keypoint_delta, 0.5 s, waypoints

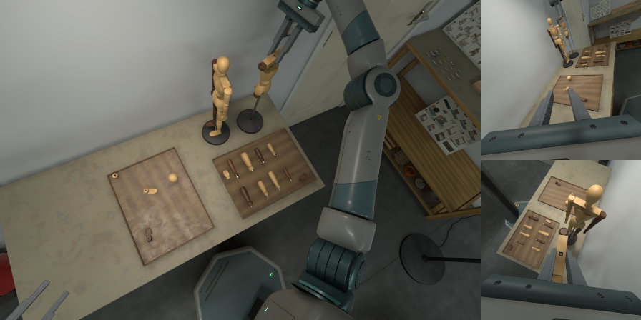R 199 591 592, -29 90 -31, -70 2 71, 23. L -343 685 -94, 35 45 82, 82 28 -50, 38. Base. Camera 1028, 13 93 35, 99 -14 0

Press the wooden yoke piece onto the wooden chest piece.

R500504500481500517513499483 L500500500 B500500500
